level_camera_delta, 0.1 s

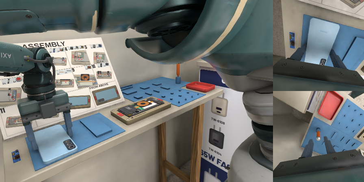R 209 118 909, 0 100 0, -21 0 -98, 36. L -244 256 414, 0 100 0, 79 0 61, 79. Base. Camera 271, -2 31 95, 100 6 0

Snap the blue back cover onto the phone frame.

L500498500500500500492
